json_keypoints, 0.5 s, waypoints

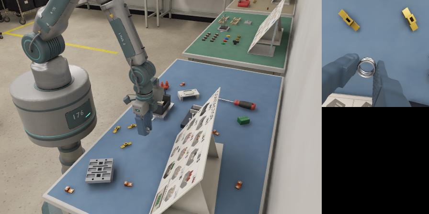R 497 57 63, 2 1 -100, -12 99 0, 29. Base. Camera 993 -595 732, -45 69 -57, 84 54 -2
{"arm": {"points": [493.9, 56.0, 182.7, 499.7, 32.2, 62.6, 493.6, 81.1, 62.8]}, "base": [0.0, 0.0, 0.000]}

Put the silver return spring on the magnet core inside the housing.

{"arm": {"points": [454.3, 143.2, 220.2, 470.3, 132.6, 100.1, 441.0, 159.2, 100.4]}, "base": [0.0, -0.1, 0.000]}
